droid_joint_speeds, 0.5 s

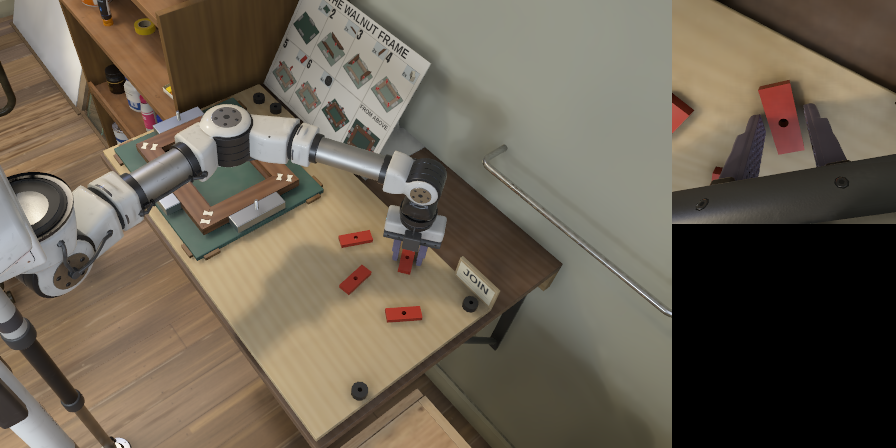R joints -20 89 92 74 90 87 85, 830 -184 30, 0 0 -100, 65 -76 0, 38. Torso joints 688. Base. Camera 260 -658 1028, 39 49 -78, 82 -58 5

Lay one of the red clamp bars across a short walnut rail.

[0.00, 0.03, -0.02, 0.01, -0.02, 0.03, 0.00, 0.85, 0.000, 0.000, 0.000, 0.000]
